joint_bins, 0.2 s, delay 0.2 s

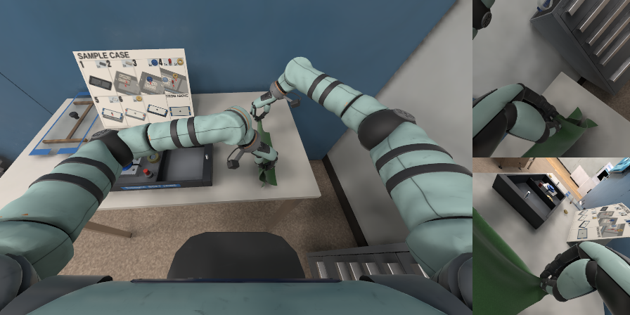R joints 75 35 -60 55 131 -81 -40, 591 -92 951, 0 0 -100, 3 100 0, 0, tips 13 36 103, 18 46 105, 3 44 104. L joints 68 27 -64 106 91 -73 16, 367 -89 951, 0 0 -100, 0 100 0, 0, tips 13 -38 102, 17 -49 105, 3 -47 104. Torso joints 280. Base. Head 0 52. Camera 114 -1 1395, 55 0 -84, 0 -100 0

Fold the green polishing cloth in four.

128 122 127 125 124 132 127 0 128 128 128 128 128 128 128 128 128 122 134 128 132 126 130 123 0 128 128 128 128 128 128 128 128 128 128 128 128 128 128 128
